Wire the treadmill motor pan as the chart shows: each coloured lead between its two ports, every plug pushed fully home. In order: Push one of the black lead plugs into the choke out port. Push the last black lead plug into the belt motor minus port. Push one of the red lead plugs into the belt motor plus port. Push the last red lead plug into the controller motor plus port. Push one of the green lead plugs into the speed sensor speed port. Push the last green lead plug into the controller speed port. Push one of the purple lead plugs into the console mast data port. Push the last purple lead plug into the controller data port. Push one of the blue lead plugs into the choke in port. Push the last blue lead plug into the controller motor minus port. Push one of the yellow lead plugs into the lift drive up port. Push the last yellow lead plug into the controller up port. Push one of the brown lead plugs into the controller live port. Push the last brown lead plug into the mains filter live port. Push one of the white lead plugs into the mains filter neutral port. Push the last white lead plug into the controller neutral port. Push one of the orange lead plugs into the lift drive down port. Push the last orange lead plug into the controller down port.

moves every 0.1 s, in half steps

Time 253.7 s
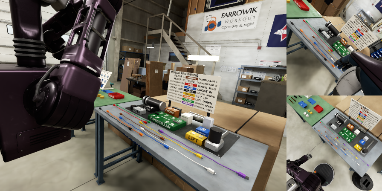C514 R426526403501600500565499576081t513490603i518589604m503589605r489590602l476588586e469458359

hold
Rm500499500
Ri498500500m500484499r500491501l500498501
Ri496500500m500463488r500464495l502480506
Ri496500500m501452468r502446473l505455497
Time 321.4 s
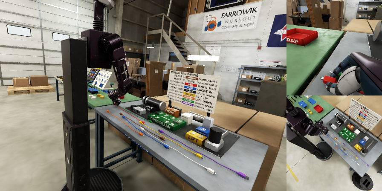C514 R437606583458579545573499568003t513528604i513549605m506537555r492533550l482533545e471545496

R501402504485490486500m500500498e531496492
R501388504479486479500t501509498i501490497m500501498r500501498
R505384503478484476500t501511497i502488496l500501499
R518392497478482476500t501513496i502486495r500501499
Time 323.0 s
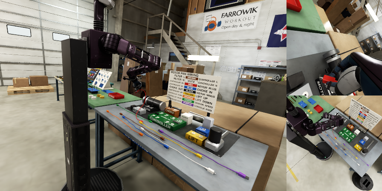C514 R494566560521598493537499593002t514529604i518548605m506538553r491536547l482535543e520500497

R596490459489484470500t502515494i500485493
R597492463489484470500t503508497i496490496
R601492468490486469500t504506498i498492497
R585492503490486469500t503507498i500493498
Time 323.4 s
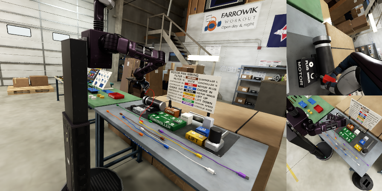C514 R515564553541590489527499596003t515528604i514549605m506538553r491536547l482535543e526492488

R563492547492484467500t501508498
R531502587492484467500t499509497i501492497
R506516605494484466500t500510497i502490496
R489546592496484468500t499512496i502488495e442556577
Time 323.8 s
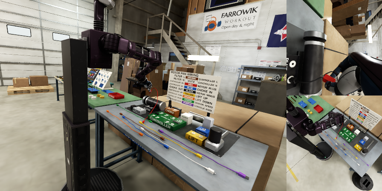C514 R522565570562578490516500599003t515528604i513549605m506538553r491536547l482535543e521492499

R486578561496484468500t500514495i502486494e440596544
R488600529497486471500t500516494i503484494e441616512
R492606509499488475500t500518493i503483493e440608502
R496592499501490483500e448586495
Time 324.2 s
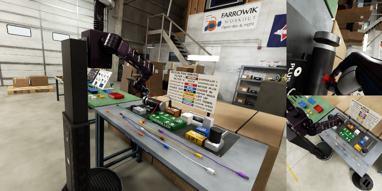C514 R522584576576565494507501600002t514529604i513549605m506538553r491536547l482535543e509512505

R492576496501494491500i503482492e458564492
R492546496
R493522498
Rt501515495i503485494
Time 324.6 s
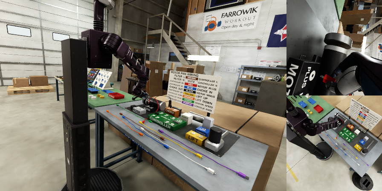C514 R521592575577563496505500600002t514529604i513549605m506538553r491536547l482535543e503521504

Rt500509498i502490497
Rt499507498i501492497
hold
hold
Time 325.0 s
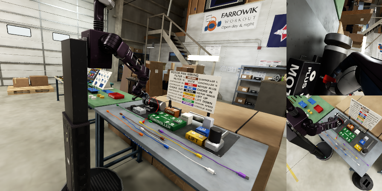C514 R521592575577563496505500600003t513528604i513549605m506538553r491536547l482535543e503521504

hold
hold
hold
hold
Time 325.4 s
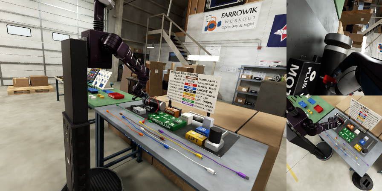C514 R521592575577564496505500600003t513528604i513549605m506538553r491536547l482535543e503521504

R497504499502500499500
R499508496504500499500
R499510496
R499510496504500499500
